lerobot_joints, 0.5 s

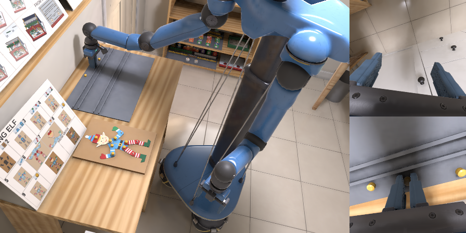R joints 53 45 45 0 -90 0, 437 -698 19, 0 0 -100, 80 60 0, 13. L joints 15 -1 117 0 -114 0, 407 303 28, 3 1 -100, -26 97 0, 94. Torso joints 654. Base. Camera 964 578 1120, -47 -49 -74, -80 58 13
{"right_j1.pos": 53.4, "right_j2.pos": 45.2, "right_j3.pos": 45.0, "right_j4.pos": 0.0, "right_j5.pos": -90.4, "right_j6.pos": -0.4, "right_grip.pos": 14, "left_j1.pos": 15.0, "left_j2.pos": -1.0, "left_j3.pos": 117.0, "left_j4.pos": 0.0, "left_j5.pos": -114.3, "left_j6.pos": 0.0, "left_grip.pos": 100, "t1.pos": 654.3, "forward.pos": 0.0, "left.pos": 0.0, "turn_left.pos": 0.0}

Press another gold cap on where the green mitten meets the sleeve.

{"right_j1.pos": 53.4, "right_j2.pos": 45.1, "right_j3.pos": 46.3, "right_j4.pos": 0.0, "right_j5.pos": -91.6, "right_j6.pos": -0.3, "right_grip.pos": 0, "left_j1.pos": 15.0, "left_j2.pos": -1.0, "left_j3.pos": 117.0, "left_j4.pos": 0.0, "left_j5.pos": -114.3, "left_j6.pos": 0.0, "left_grip.pos": 100, "t1.pos": 654.4, "forward.pos": -0.1, "left.pos": -0.1, "turn_left.pos": 0.0}
